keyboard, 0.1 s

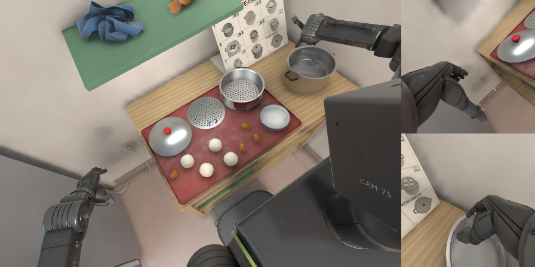R 376 624 745, -21 92 32, 83 0 56, 24, tips 13 15 104, 13 65 106, 6 37 62, -8 34 55, -18 33 50. L -388 585 128, -4 100 8, 41 9 -91, 81, tips 13 10 103, 18 -89 104, 3 -90 105, -11 -90 102, -24 -88 86. Base. Camera 793, -11 89 45, 99 13 0

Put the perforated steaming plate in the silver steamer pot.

R> a11 f2 s8 q5 z12
